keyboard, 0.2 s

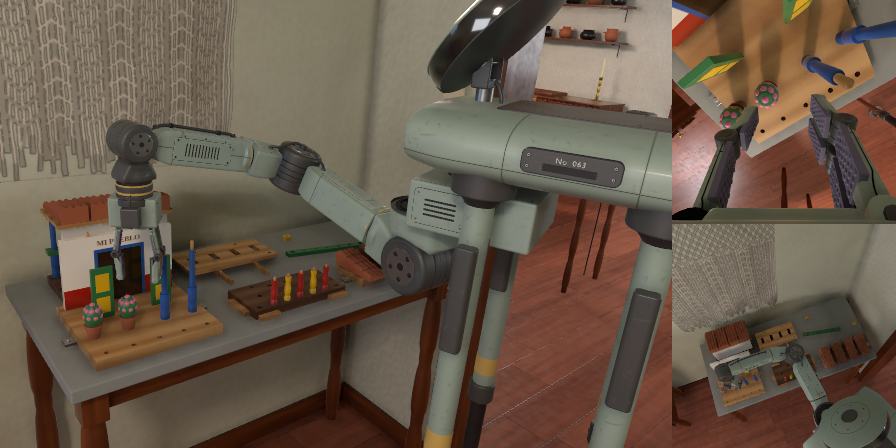R -338 466 1001, 1 100 0, 100 -1 10, 52. Base. Camera 590, 2 33 94, 100 -7 0

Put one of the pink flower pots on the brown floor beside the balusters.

> a14 f13 s1 q3
